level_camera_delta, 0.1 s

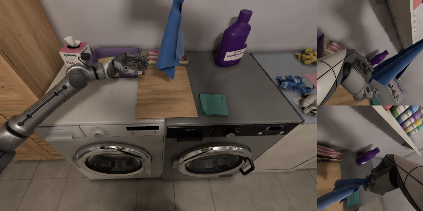R 68 113 524, 14 98 -14, 66 2 75, 0, tips 17 44 135, 26 55 136, 6 52 134, -11 51 131. L -59 348 501, 97 12 -19, -20 0 -98, 45, tips 14 -20 134, 25 -81 135, 7 -81 135, -11 -82 131. Base. Head 0 49. Camera 548, 0 75 66, 100 0 0

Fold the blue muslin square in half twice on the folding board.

R498499503497514497500t503523491i496484494m500496498 L500500500500500500501t500500500i500501500m500501500r500500500 B500500500
